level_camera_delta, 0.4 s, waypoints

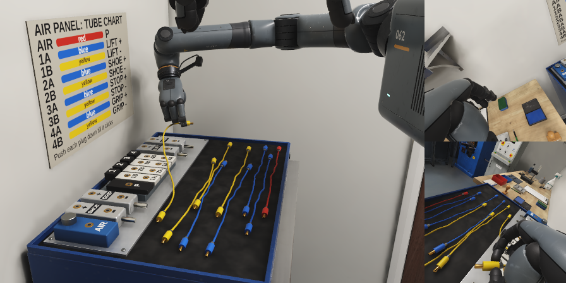R -85 341 1037, 17 99 1, -3 2 -100, 0, tips 17 34 107, 25 57 109, 6 45 64, -14 43 57. L 42 11 321, 0 100 0, 100 0 -1, 96, tips 17 13 122, 29 -106 123, 6 -107 125, -18 -107 121. Base. Camera 453, 0 35 94, 100 0 0

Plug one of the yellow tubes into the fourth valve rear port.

R463494475499543527499t501508497i499493496m500500500r500500500 L500500500 B500500500
